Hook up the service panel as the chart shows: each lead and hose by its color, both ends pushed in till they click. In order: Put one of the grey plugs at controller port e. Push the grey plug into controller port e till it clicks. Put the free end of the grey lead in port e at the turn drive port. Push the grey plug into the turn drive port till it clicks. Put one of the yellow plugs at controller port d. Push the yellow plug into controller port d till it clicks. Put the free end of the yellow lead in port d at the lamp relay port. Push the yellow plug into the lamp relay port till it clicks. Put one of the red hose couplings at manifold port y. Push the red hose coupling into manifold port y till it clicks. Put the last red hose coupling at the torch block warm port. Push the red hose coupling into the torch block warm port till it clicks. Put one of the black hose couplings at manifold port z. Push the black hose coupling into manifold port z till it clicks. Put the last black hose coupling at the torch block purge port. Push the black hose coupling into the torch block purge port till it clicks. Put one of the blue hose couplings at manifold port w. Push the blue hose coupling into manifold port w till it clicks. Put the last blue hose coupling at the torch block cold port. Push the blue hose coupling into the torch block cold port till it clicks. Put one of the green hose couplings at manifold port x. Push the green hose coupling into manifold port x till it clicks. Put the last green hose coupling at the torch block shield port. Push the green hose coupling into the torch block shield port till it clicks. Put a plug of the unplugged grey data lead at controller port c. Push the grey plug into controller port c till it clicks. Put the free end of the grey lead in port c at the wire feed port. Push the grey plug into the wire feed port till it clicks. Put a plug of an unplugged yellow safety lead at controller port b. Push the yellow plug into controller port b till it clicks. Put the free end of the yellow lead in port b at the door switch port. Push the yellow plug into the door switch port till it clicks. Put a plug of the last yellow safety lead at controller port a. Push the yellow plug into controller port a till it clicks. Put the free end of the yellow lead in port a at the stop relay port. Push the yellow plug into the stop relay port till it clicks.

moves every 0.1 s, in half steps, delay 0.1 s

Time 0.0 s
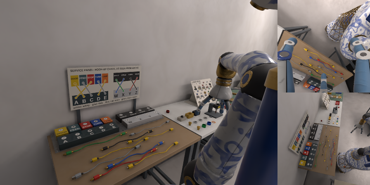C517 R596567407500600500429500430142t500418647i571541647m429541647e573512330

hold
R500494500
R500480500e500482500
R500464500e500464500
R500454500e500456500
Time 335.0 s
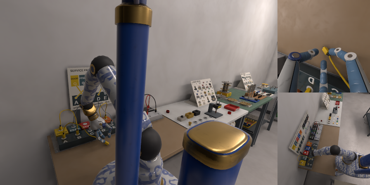C517 R458636450542591504413542475031t500476646i520512647m479512646e464520403

R504528501
R501522498
R501514498
R500506500
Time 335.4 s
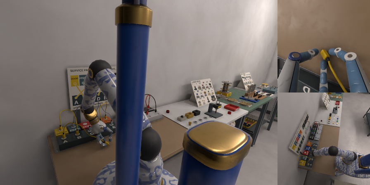C517 R458641450543590504413542474031t500476646i520512647m479512646e462523405

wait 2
Rt500502500i497498499m502499500
Rt500505500i495497499m504498500
hold
Rt500505500i496498500m504498500
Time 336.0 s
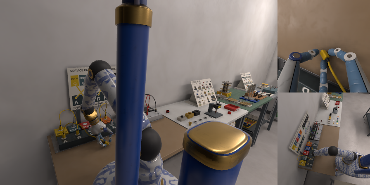C517 R458641450542591504413542474025t500480646i517510646m481511646e462523405

Rt500504500i497498500m504498500
Rt500504500i497498500m504498500
Rt500504500i496498500m504498500
Rt500505500i501500500m499500500
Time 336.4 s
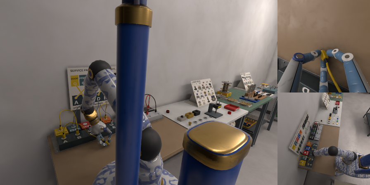C517 R458641450542591504413542474017t500485647i514508647m485509647e462523405

Rt500502499i497498498m503498498
Rt500504497i492495496m508496496
Rt500506496i488494494m512494494
Ri490495495m510495495
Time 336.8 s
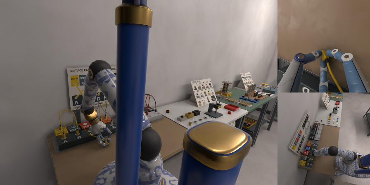C517 R458641450542590504413542474013t500487646i513507646m486508646e462523405

Ri490496495
hold
Ri490497495
hold
hold
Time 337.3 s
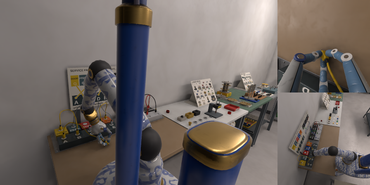C517 R458641450542591504413542474012t500487645i513506646m486507646e462523405

R500490500t500508496i486495493m513495493
R497476501501502503500m514494493
R494458506504506508500t500508496i485494492
R489444512508510510500m514494493
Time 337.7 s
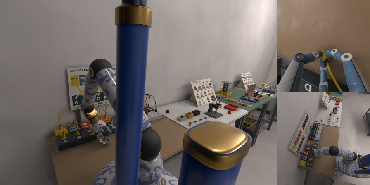C517 R457636451540592504411540477011t500488645i513506646m487507645e464520403

R478434529513518521500
R464428546518528531500
R454426561521536538500i485495492m515495493
R445430572520540545500
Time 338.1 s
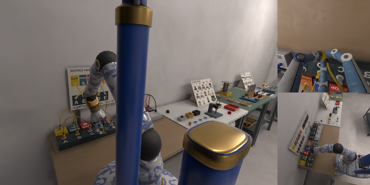C517 R450621460522597510402522499010t500489644i513506645m487506646e473512400

R430444576518540548500m515495492
R421464575514540548500
R408488573511540548500i484495492m516496492
R401506573509538547500i484496492
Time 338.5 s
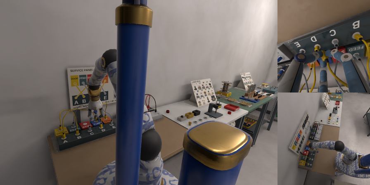C517 R432613476492598519406486530010t500489644i513506645m487507645e475513404

R406520565506532545500
R421528553503528538500t500507496i486493492m514493492
R447540537501518527500
R468548522502510518500
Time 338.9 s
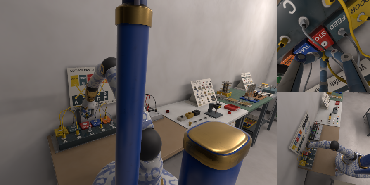C517 R415618489471592526420462547010t500489644i513505645m487506645e472522413

R483542511502506511500m514493493
R492528504
R496516499
hold
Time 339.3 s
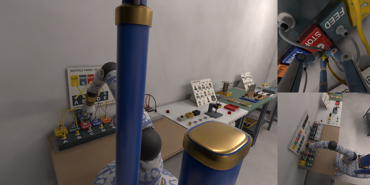C517 R412625490468591527424458549010t500489644i513505645m487506645e472526416

hold
hold
R501508503492500504500
R501514506488500507500
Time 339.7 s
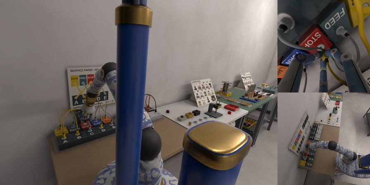C517 R412626490467591525424458550010t500489644i513505645m487506646e472527417

R502516504491500506500
R500516500496500502500
R498516499
R500514500
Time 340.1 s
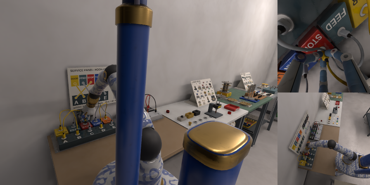C517 R412629491465591522425458552009t500490644i513504645m487506645e474529420

R500512500
hold
hold
R500506500
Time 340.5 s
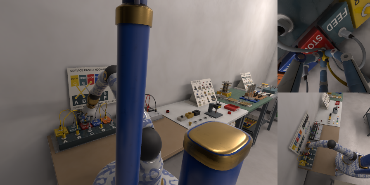C517 R412629490464591522425458552009t500490644i513504645m488506645e474530421

Rt500507497i486495493m513493493
R500502500t500503499i490497495m509495495
R500498500t500496501i497502499m502500499
R499490502496500492500t500492502i503505501m497503501
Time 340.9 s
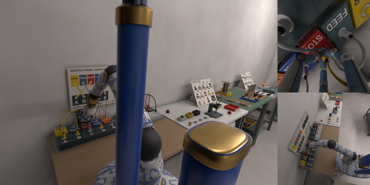C517 R412629490464591522425458552011t500489645i514505645m487507646e474529421

R496482502493500486500t500492502i503505501m496503501
R493478503492500483500i503505501m497503501
R495480504492502483500
R498488503493502488500i501500500
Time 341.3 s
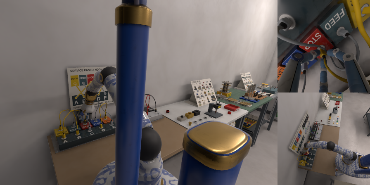C517 R412625491475596516421470554023t500481646i517510647m483510647e468532419

Ri500499500
R501500498501500498500
hold
R500498500
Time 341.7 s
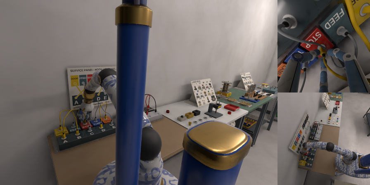C517 R412625491478596516421473555023t500481647i517509646m483510647e467533419

hold
Rt500505500i496498500m505497500
hold
Rt500505500i496498500m505497500
Rt500505500i495498500m505497499
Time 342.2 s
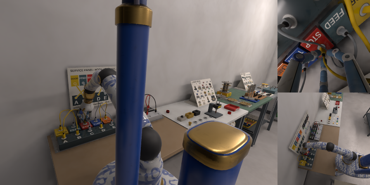C517 R412625491478596516421473555015t500485647i514508647m487508647e467533419

Rt500505500i496498500m505497500
Rt500505500i495497500m505497500
Rt500500499i495497500m500500499
Rt500502499i498499499m503498499
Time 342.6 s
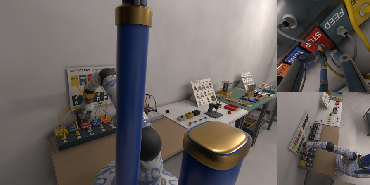C517 R412624491478596516421473555007t500489647i511506648m490506648e467533419

R500502500t500509496i491494494m511494494
Rt500514493i484491489m518490489
Rt500515492i481489487m520488487
Rt500515492i479488486m522487485
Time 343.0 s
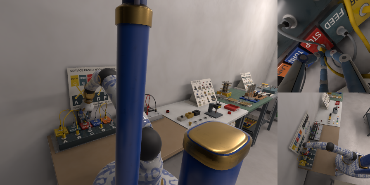C517 R412624491478596516421473555004t500493645i511506647m491505647e467533419

R500506500
R501512498
R501518498
R501524498
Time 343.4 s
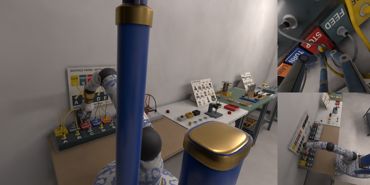C517 R412625491477596516421472555004t500494645i510507648m490506648e467533419

R504526498
R505522496
R505520496
R507522497
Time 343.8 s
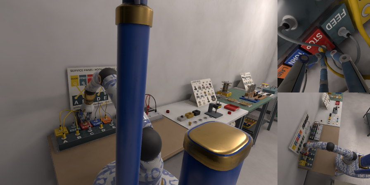C517 R412626490476596517421471554004t500495644i510508648m490507648e468532419

R507522497
R507522497
hold
hold
R506512499t500506496i482487488m518487487
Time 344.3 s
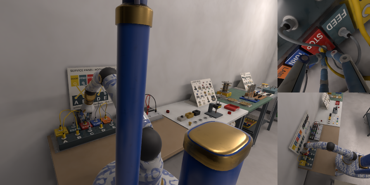C517 R413626490476596517421471554004t500496644i511509648m491508648e468532419

R506504499t500492500i496495494m504496494
R506502499t500479502i512504498m487505498
Rt500474503i517508500m481510500
R503498499t500479502i519509500m480510501
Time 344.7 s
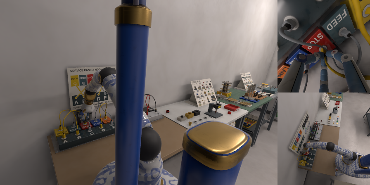C517 R413627490477596516421472555019t500482645i516510645m486508645e468532419

R500494500i510506501m489506501
R501490498i504502500m496502500
R505482496500498500500
R513470499500490500500i499500500
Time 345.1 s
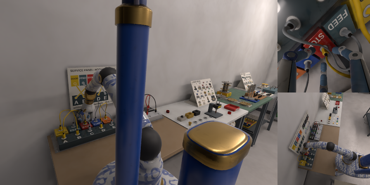C517 R414625490478596516421473555050t500467646i529517646m471516647e469531418

R523458501500482500500
R534446503498474499500
R541436503498470499500
R543426500499476502500
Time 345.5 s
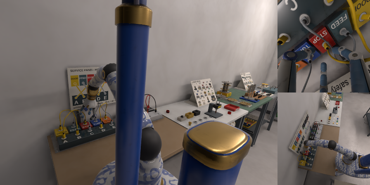C517 R419615490476596512413473542050t500467646i528517646m471516647e476525418

R546420492499484502500e535456480
R550416483498494499500
R552418470497502498500
R553438446497508498500
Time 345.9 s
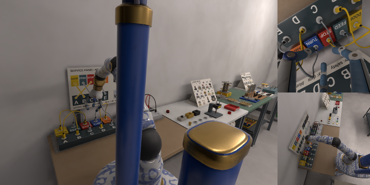C517 R430597487474596510410473533050t500467646i528517646m471516647e484514411

R556460424495512497500
R558482402494516494500
R558500387494518494500
R559510379494520494500
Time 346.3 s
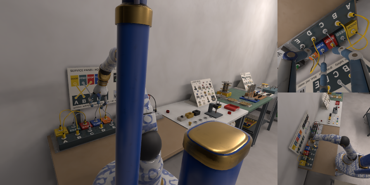C517 R442590469477597510413475543050t500467646i528517646m471516647e493500393

R559514379493520493500
R559520379493520493500
R557526382493520496500
R553526389493520496500
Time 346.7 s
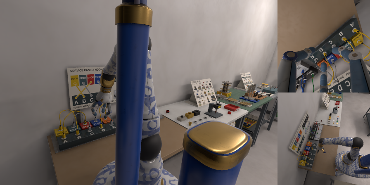C517 R455594443482598510420479556050t500467646i528517646m471516647e503493374

R548524400493518493500
R534520427494514494500
R522514452495510497500
R510506478497506498500
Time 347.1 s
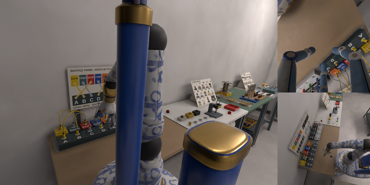C517 R464599424486599509426483565050t500467646i528517646m471516647e511491363

R503502492
hold
hold
hold
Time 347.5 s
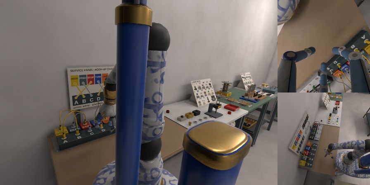C517 R464599422487599509427484567050t500467646i528517646m471516647e511491362

hold
hold
hold
hold
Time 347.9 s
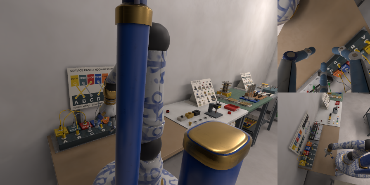C517 R464599422487599508427484567050t500467646i528517646m471516647e511491362

hold
hold
hold
hold
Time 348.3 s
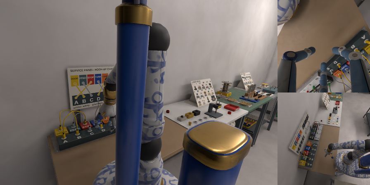C517 R464599422487599508427484567050t500467646i528517646m471516647e511491362

done
